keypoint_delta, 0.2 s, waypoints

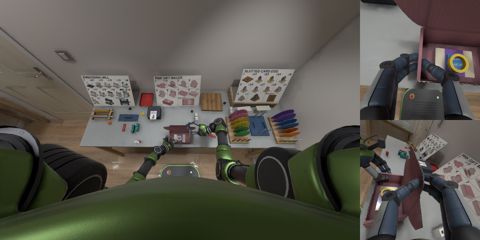R 64 857 359, -90 23 38, 22 -50 83, 0, tips 0 -7 144, 12 9 147, -12 6 145. L -92 999 299, -1 74 67, 100 2 -1, 2, tips 0 9 144, 12 -10 146, -12 -10 146. Base. Head 0 64. Camera 1048, 0 90 43, 100 0 0

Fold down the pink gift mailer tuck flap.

R504530487500492505489465486t500511495i500487495m500494498 L500500500495501499504501499t500490496i500507497m500507497 B500500500 E500500
